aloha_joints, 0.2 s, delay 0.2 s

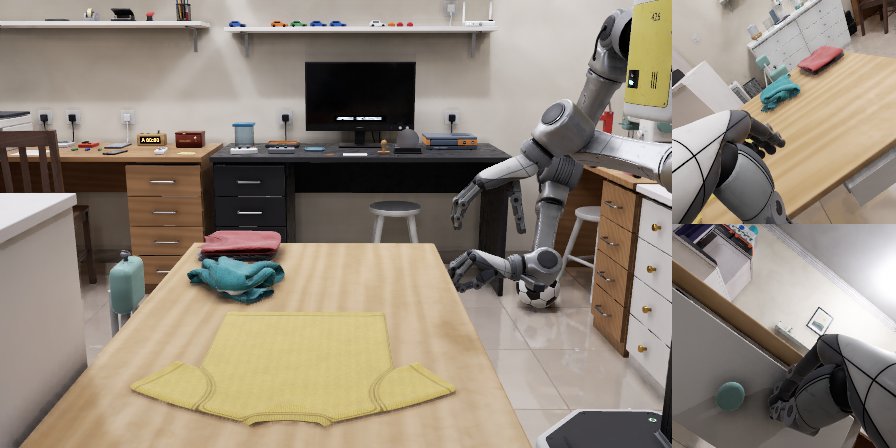R joints 16 19 -80 61 -80 -71 134, 512 -59 691, 77 2 -64, 64 3 77, 0, tips 18 45 134, 24 54 135, 6 51 134, -11 55 132. L joints 18 57 -53 136 9 -74 73, 491 217 917, 6 -8 -100, -100 7 -7, 104, tips 9 10 133, 25 -112 135, 7 -113 135, -11 -113 131. Torso joints 804. Base. Camera 763 1482 1222, 2 -97 -24, -100 -2 0
[0.309, 0.997, -0.932, 2.377, 0.148, -1.283, 1.272, 1.00, 0.009, 0.010, 0.133, 0.025, -0.112, 0.135, 0.007, -0.113, 0.135, -0.011, -0.113, 0.131, 0.280, 0.333, -1.403, 1.072, -1.393, -1.231, 2.346, 0.00, 0.018, 0.045, 0.134, 0.024, 0.054, 0.135, 0.006, 0.051, 0.134, -0.011, 0.055, 0.132, 0.804, 0.000, 0.000, 0.000]

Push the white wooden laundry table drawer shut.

[0.309, 0.997, -0.932, 2.376, 0.149, -1.282, 1.272, 1.00, 0.008, 0.011, 0.133, 0.025, -0.113, 0.135, 0.007, -0.113, 0.135, -0.011, -0.114, 0.131, 0.304, 0.302, -1.387, 1.004, -1.397, -1.236, 2.379, 0.00, 0.019, 0.058, 0.129, 0.023, 0.047, 0.133, 0.006, 0.051, 0.133, -0.011, 0.055, 0.132, 0.804, 0.000, 0.000, 0.000]
